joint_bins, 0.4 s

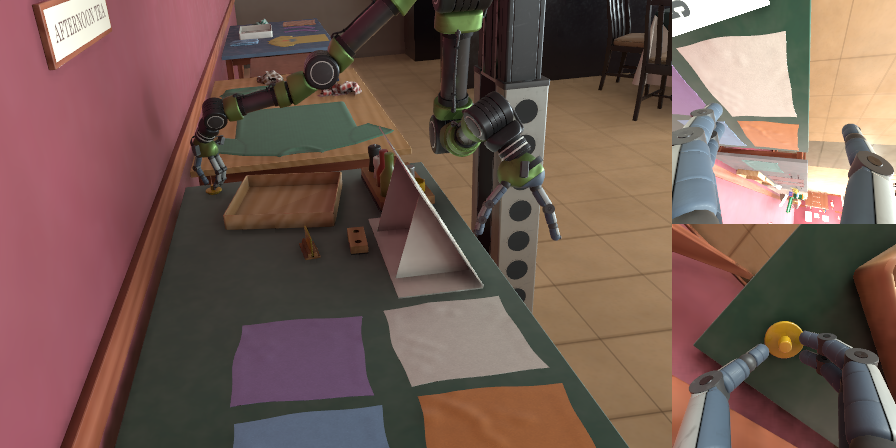R joints 2 43 36 -28 -51 -133, 741 -285 39, -4 1 -100, -80 60 4, 33, tips 0 -26 145, 12 25 146, -12 24 146. L joints 87 -20 139 -30 -88 -97, 67 556 177, 19 42 -89, -97 23 -9, 126, tips 0 75 145, 12 -74 147, -12 -74 147. Torso joints 674. Base. Camera 511 1633 743, -7 -90 -42, -99 11 -7

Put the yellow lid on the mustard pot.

128 130 121 126 132 131 64 128 127 128 128 127 128 128 128 129 128 128 128 128 128 128 255 128 128 128 128 128 128 128 128 128 128 128 128 128
